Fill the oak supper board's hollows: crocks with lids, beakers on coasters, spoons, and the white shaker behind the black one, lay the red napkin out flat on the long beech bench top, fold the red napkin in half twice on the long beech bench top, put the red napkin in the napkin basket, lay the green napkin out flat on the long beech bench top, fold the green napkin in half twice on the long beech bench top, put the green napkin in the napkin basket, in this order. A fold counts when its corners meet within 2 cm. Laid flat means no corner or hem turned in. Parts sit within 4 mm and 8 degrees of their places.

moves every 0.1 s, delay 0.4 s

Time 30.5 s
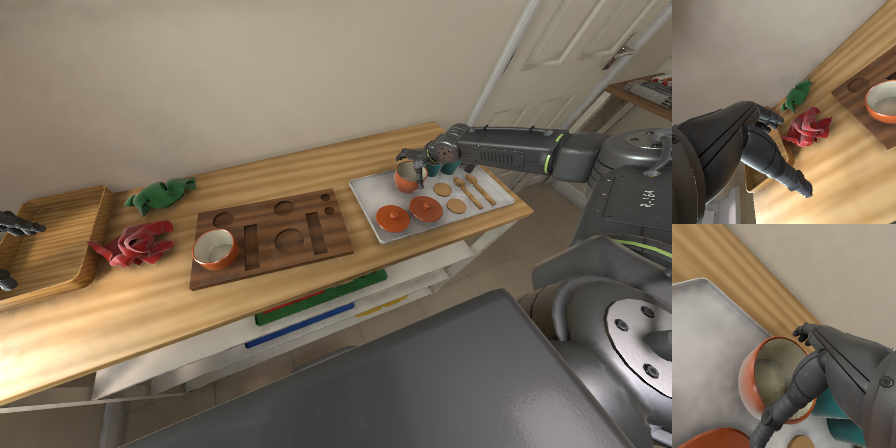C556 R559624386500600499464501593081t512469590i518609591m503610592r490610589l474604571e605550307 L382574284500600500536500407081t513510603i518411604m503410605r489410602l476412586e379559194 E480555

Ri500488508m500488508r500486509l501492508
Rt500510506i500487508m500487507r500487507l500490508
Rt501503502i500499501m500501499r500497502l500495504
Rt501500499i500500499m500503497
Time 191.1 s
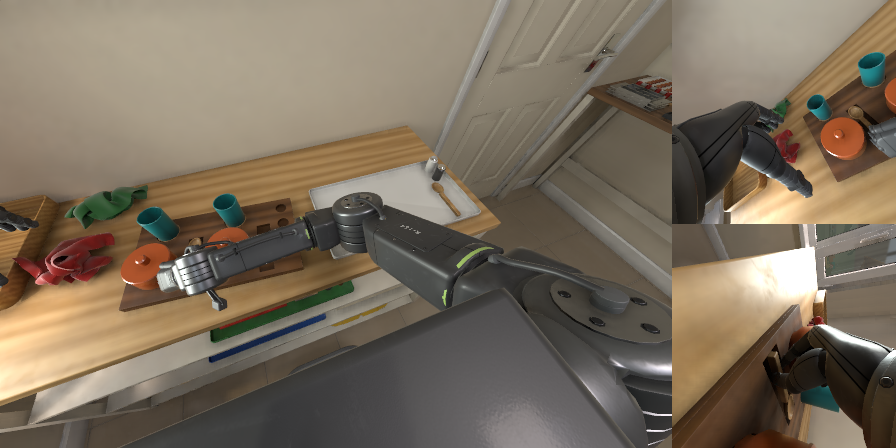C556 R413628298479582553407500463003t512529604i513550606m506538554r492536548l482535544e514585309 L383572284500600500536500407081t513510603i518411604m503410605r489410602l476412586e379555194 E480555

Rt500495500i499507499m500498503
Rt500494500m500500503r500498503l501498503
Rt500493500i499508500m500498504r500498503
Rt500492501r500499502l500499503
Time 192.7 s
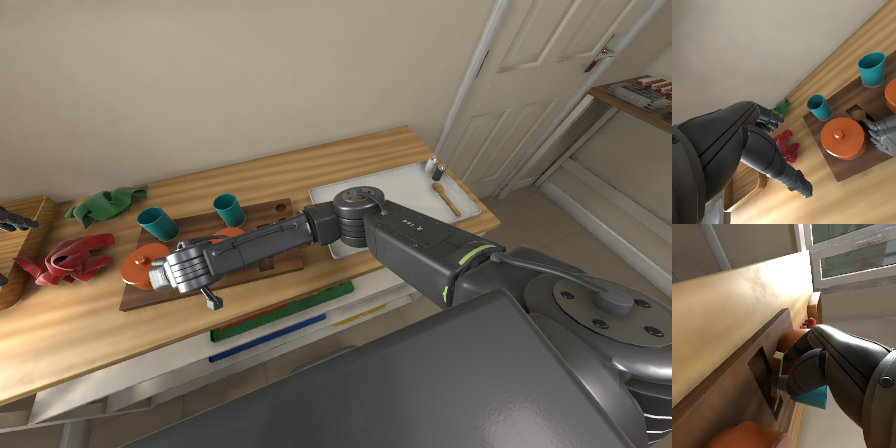C556 R415620296479582553407500463008t513524604i513555604m505536561r492534554l482533549e514582312 L383572284500600500536500407081t513510603i518411604m503410605r489410602l476412586e379555194 E480555

hold
R502500496500501501500t500501500i500498500
R503502493500502501500t500506499i500494499l500500499
R504504488500503501500t500503500i500497500l500499500
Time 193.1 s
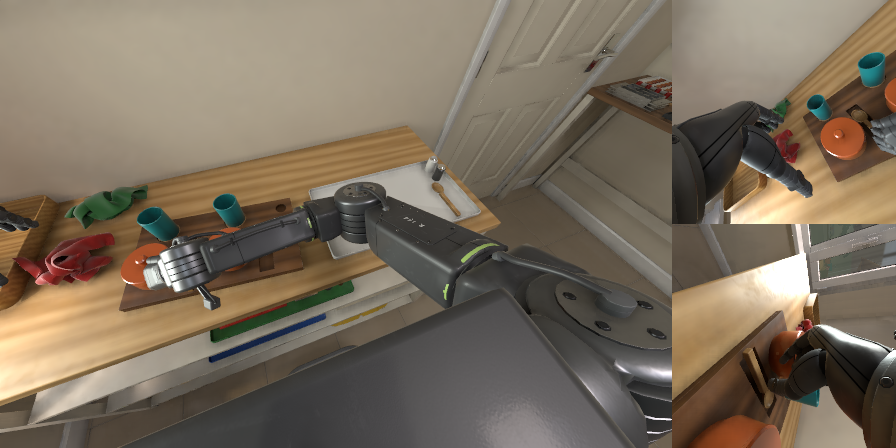C556 R415617296479582553407500463015t513520604i513559606m505536562r492534555l482533550e514581312 L383572284500600500536500407081t513510603i518411604m503410605r489410602l476412586e379555194 E480555

R504506484500504500500t500504500i500495500
R504507482501505500500t500503500i500496500
R504507481501505500500i500494500
R503508481501505500500t500504500i501494500
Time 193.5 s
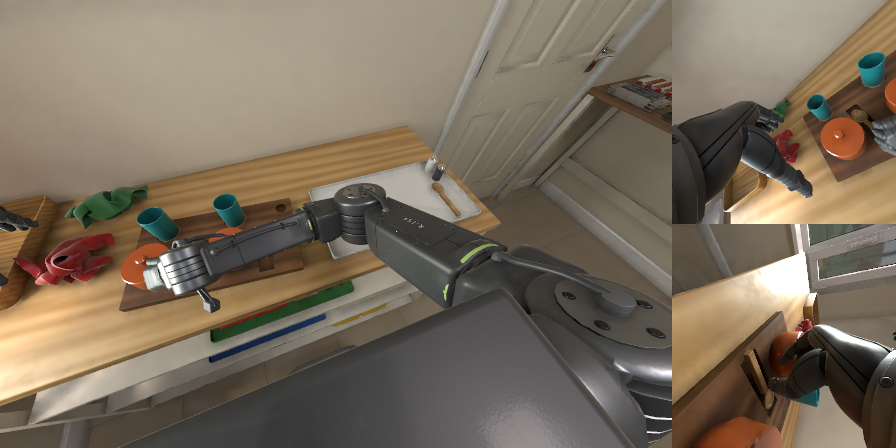C556 R416617294480582553406500465009t513524604i513555605m505536562r492534555l482533550e514582311 L383572284500600500536500407081t513510603i518411604m503410605r489410602l476412586e379555194 E480555

R503509482500505500500i501494500e493507490
R503512486t500503500i501494499e495507491
R503515490t499504500i500495499e498507493
R503516494500501500500e501510493
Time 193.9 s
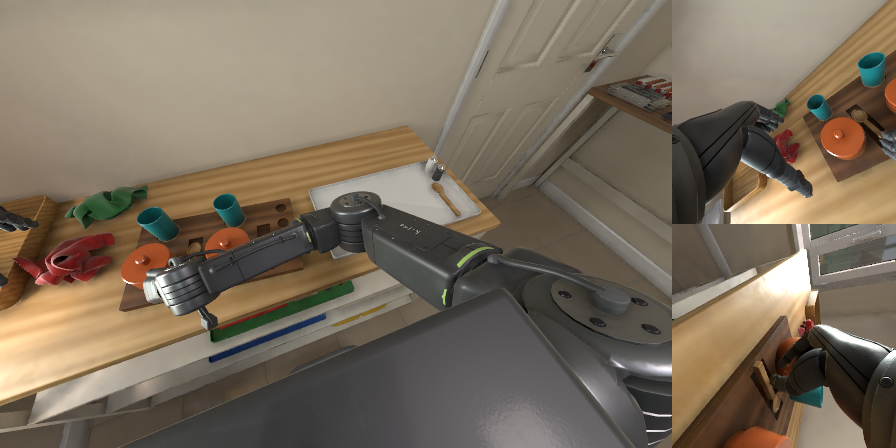C556 R417620289482582555405500470003t513527604i513549606m505536562r492534555l482532550e512585308 L383572284500600500536500407081t513510603i518411604m503410605r489410602l476412586e379555194 E480555

R502513497t500504500e502512493
R502508499t500504500i500499500
Rt500505500
R501501500t500502499
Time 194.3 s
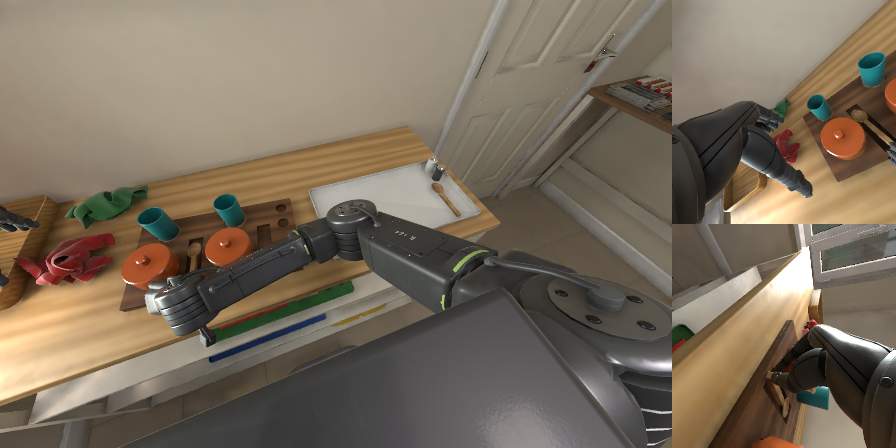C556 R417624285484582555404500473000t512531604i514543605m505536562r492534555l482532550e511588306 L383572285500600500536500407081t513510603i518411604m503410605r489410602l476412586e379555194 E480555

Rt501508497i501492497m500500499r500500499l500501499
Rt502513495i503486495m500500497r500500497l501500498
Rt502515494i503484493l501500498
Rm500500497r500500498l501500498
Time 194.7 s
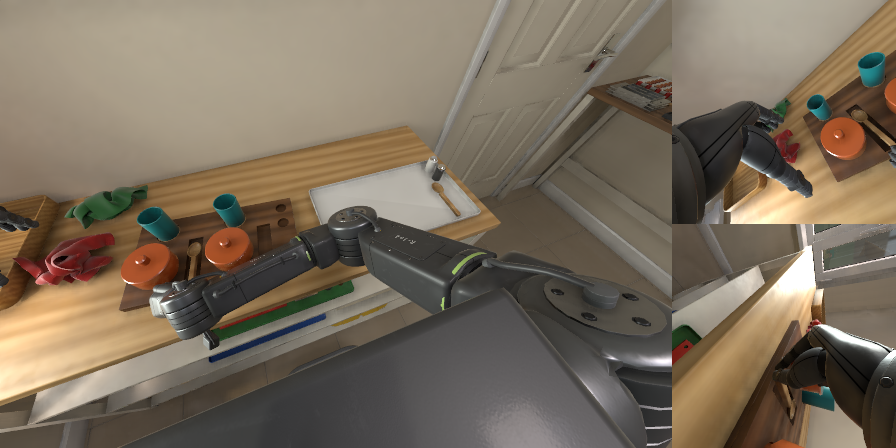C556 R418626285484582555404500473000t512534605i514544606m505536562r492534555l482532550e512590305 L383572284500600500536500407081t513510603i518411604m503410605r489410602l476412586e379555194 E480555

R501500501t502514494m500500497r500500498l501500498
R501501503t504514495r500500498l500500498
R500501505m500500497r500500498l500500498
R500500505r500500498l500500498
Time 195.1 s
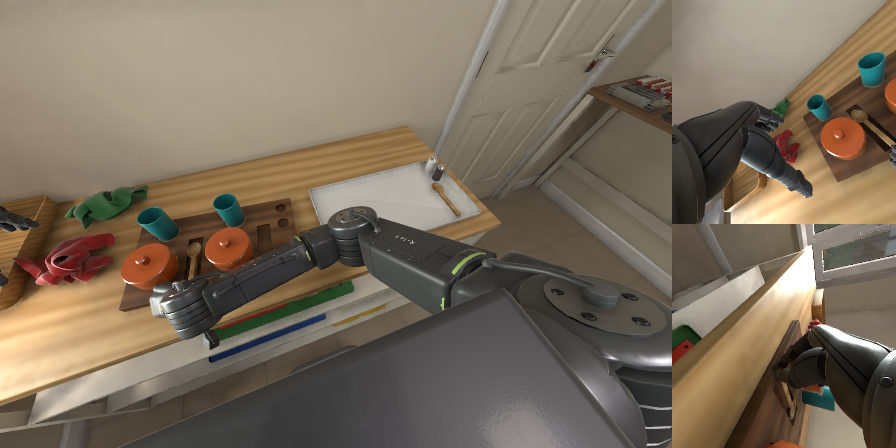C556 R417626285484582555404500473000t510536604i516541605m505536559r492534553l483533548e512590305 L383572284500600500536500407081t513510603i518411604m503410605r489410602l476412586e379555194 E480555

R499499506m500500497r500500498
R499498506r500501498l500501498
R498499506m500501498
R502500499
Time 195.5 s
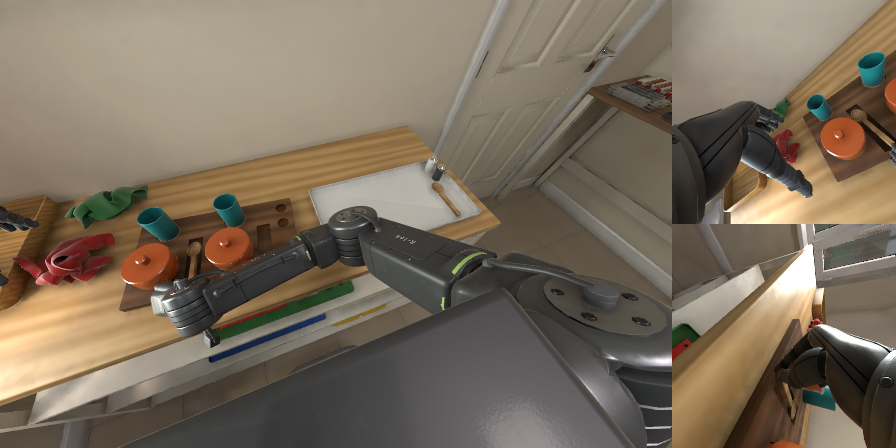C556 R417627286484582555404500473000t509536604i515541605m505536556r492534550l483533546e512590305 L383572285500600500536500407081t513510603i518411604m503410605r489410602l476412586e379555194 E480555

Rm500501499r499501499l500501499
hold
hold
Rr500501499l500501500
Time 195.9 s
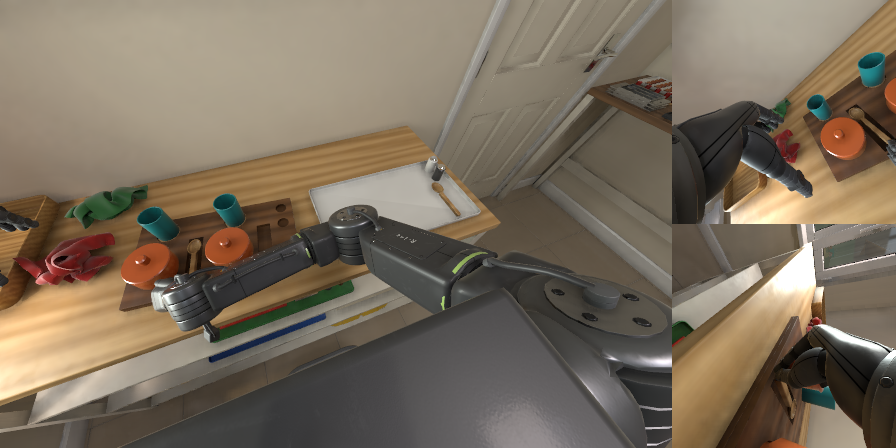C556 R416627288484582555404500473000t509536604i515541605m505537553r492535548l482534544e512589305 L383572285500600500536500407081t513510603i518411604m503410605r489410602l476412586e379555194 E480555

hold
R501497499
R501491498t504507497i501494497m500500503r500500501l500500501
R504483498t504501500i500501500m500500506r500499503l501498505
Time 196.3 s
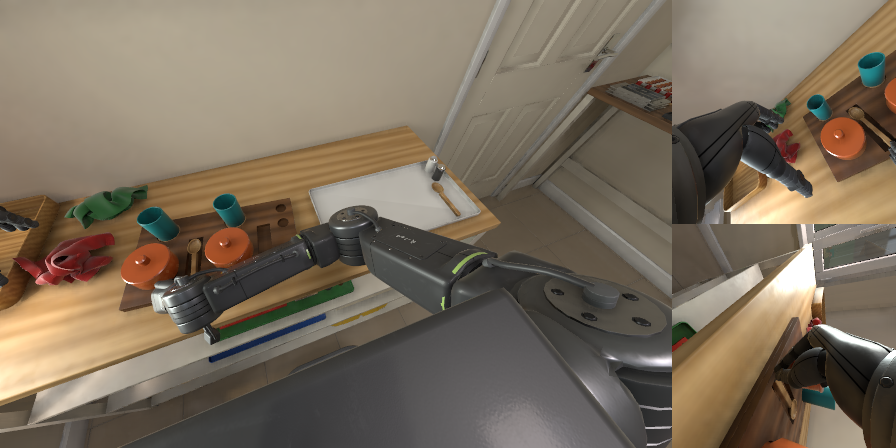C556 R417627287484582555404500473000t509536604i515541605m505538553r491536547l482535543e512590305 L383572285500600500536500407081t513510603i518411604m503410605r489410602l476412586e379555194 E480555

R510475499t503491501i498511501m500499508r500499505l501498506
R521471502t502496500i499505500m500499507r500499504l500499503
R537474508t501492500i498509500l500500501
R552480514t501498500i500502500r500500502l500500502
R562487517t500493500i499507500l500500501e552497527
